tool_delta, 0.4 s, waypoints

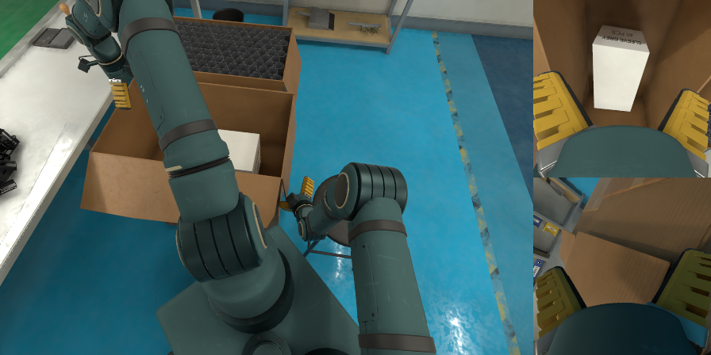R 100 824 394, -17 50 85, -65 59 -48, 87. L -388 549 586, 10 99 -2, 15 0 99, 87. Camera 1394, 0 88 48, 100 0 0

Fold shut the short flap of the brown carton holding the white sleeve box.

R520469500500500500499 L500500500500500500501
